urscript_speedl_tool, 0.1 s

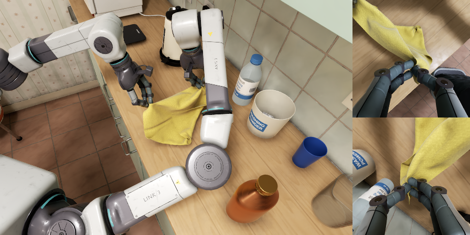R 103 548 589, 28 96 9, -93 24 28, 0, tips 0 -9 146, 12 2 147, -12 3 148. L -81 549 495, 38 92 -8, -30 4 -95, 0, tips 0 9 146, 12 -4 147, -12 -4 147. Camera 700, 3 79 62, 100 -3 0

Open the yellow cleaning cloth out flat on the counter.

speedl(in_tool([0.035, -0.100, -0.150, 0.31, -0.22, -0.01]), a=5) # right
rq_move(255) # right
set_thumb([0.000, 0.000, 0.000]) # right
set_index([0.000, 0.000, 0.000]) # right
set_middle([0.000, 0.000, 0.000]) # right
speedl(in_tool([0.116, 0.060, -0.119, 0.13, 0.42, 0.03]), a=5) # left
rq_move(254) # left
set_thumb([0.000, 0.000, 0.000]) # left
set_index([0.000, 0.000, 0.000]) # left
set_middle([0.000, 0.000, 0.000]) # left
